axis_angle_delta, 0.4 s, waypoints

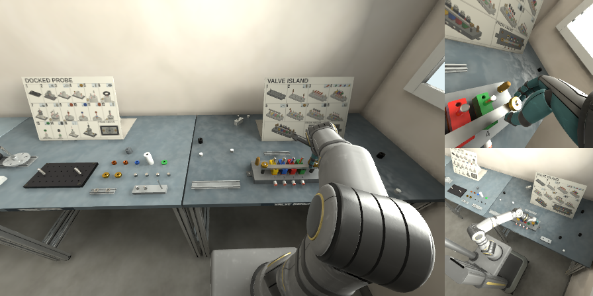R 412 -211 80, -1 1 -100, 46 -89 -1, 35, tips 13 15 105, 18 62 105, 4 63 105. Base. Camera 21 156 551, 72 -2 -69, -3 -100 0

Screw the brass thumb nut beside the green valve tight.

position: 0.1 -0.2 0.3; rotation: -0.02 -0.04 1.00 28.1; gripper: 3.5; thumb: 0.0 0.0 0.0; index: 0.0 0.0 0.0; middle: 0.0 -0.1 0.0
